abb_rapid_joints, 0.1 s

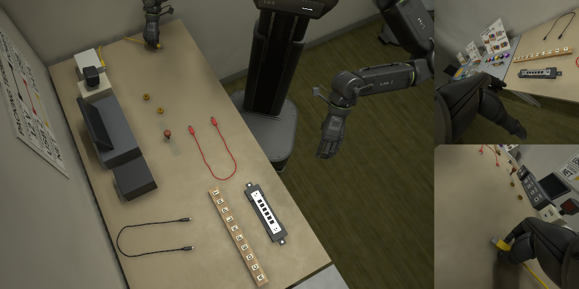R joints -46 17 54 61 100 -60 -106, -2 -538 15, 0 0 -100, 100 7 0, 5, tips 13 27 104, 13 51 105, 5 37 56, -8 34 51, -17 33 46. L joints 32 55 -55 129 24 -78 64, 444 189 254, 0 0 -100, -100 0 0, 81, tips 13 10 103, 18 -89 104, 3 -89 105, -11 -90 102, -24 -88 86. Torso joints 865. Base. Camera 959 -38 1198, -41 -9 -91, -23 97 1
T_ROB_R: MoveAbsJ [-46.0,17.0,53.9,61.4,100.4,-59.6,-105.7], vmax, fine, tool0;
T_ROB_R: g_MoveTo 4.7;
T_ROB_R: Set_thumb [12.5,26.6,104.4];
T_ROB_R: Set_index [13.0,51.1,105.2];
T_ROB_R: Set_middle [5.4,36.8,55.9];
T_ROB_R: Set_ring [-7.9,33.8,50.6];
T_ROB_R: Set_little [-17.4,33.0,45.7];
T_ROB_L: MoveAbsJ [31.9,54.8,-54.8,128.5,23.9,-78.3,63.7], vmax, fine, tool0;
T_ROB_L: g_MoveTo 80.6;
T_ROB_L: Set_thumb [12.6,10.3,103.3];
T_ROB_L: Set_index [17.7,-89.0,104.3];
T_ROB_L: Set_middle [3.3,-89.5,105.3];
T_ROB_L: Set_ring [-10.6,-90.1,102.1];
T_ROB_L: Set_little [-23.7,-87.8,85.8];
Set_torso [865.1];
Set_base [0.0,0.0,0.0];

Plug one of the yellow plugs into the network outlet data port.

T_ROB_R: MoveAbsJ [-49.3,14.8,53.9,69.6,99.4,-58.2,-100.3], vmax, fine, tool0;
T_ROB_R: g_MoveTo 0.0;
T_ROB_R: Set_thumb [13.8,40.8,99.9];
T_ROB_R: Set_index [15.2,38.3,100.4];
T_ROB_R: Set_middle [5.4,36.7,53.9];
T_ROB_R: Set_ring [-8.0,33.9,49.0];
T_ROB_R: Set_little [-17.4,33.0,44.1];
Set_base [0.1,-0.1,0.0];
